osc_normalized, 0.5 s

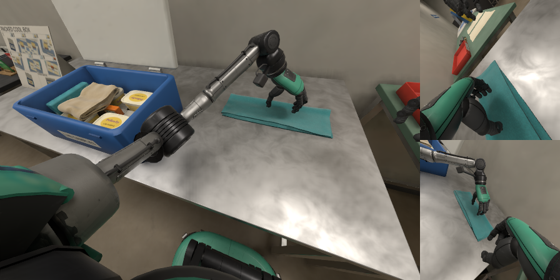R 480 -267 977, 10 17 -98, 80 57 18, 14, tips 15 26 125, 15 68 126, 7 43 74, -10 40 66, -22 39 60. L 629 -54 868, 19 0 -98, 4 100 0, 70, tips 15 -4 124, 21 -89 125, 4 -89 125, -13 -90 122, -27 -89 109. Base. Head 20 40. Camera 172 29 1206, 56 26 -78, 34 -94 -8

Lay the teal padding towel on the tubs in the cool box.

[0.000, 0.000, 0.000, 0.000, 0.000, 0.000, 0.70, 0.000, 0.000, 0.000, 0.000, 0.000, 0.000, 0.000, 0.000, 0.000, 0.000, 0.000, 0.000, 0.000, 0.000, 0.000, 0.013, 0.004, -0.021, -0.015, 0.044, 0.001, -0.46, 0.000, 0.000, 0.000, 0.000, 0.000, 0.000, 0.000, 0.000, 0.000, 0.000, 0.000, 0.000, 0.000, 0.000, 0.000, 0.000, 0.000, 0.000, 0.000, 0.000]
